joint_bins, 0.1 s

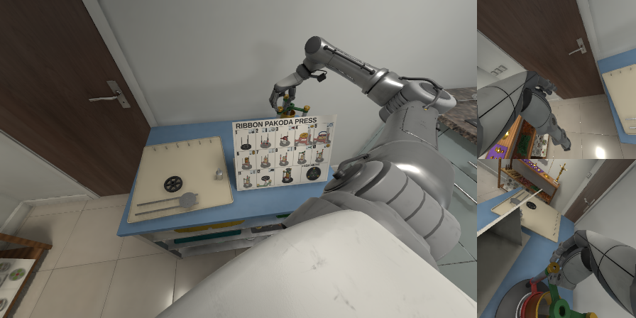R joints 17 85 -7 89 114 -76 -51, 539 -577 225, -2 1 -100, 58 82 0, 20, tips 15 32 134, 27 67 135, 7 68 135, -11 46 60. L joints 62 69 -19 124 75 -106 57, 583 313 465, 0 0 -100, -100 0 0, 104, tips 9 10 133, 25 -112 135, 7 -113 135, -11 -113 131. Torso joints 748. Base. Head -35 50. Camera 118 -45 641, 52 -37 -77, -57 -82 0

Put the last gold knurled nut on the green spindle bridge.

110 142 128 145 114 161 175 13 128 128 128 128 128 128 128 128 128 128 128 128 128 128 128 127 128 128 128 255 128 128 128 128 128 128 128 128 128 128 128 128 128 128 128 128 128 128
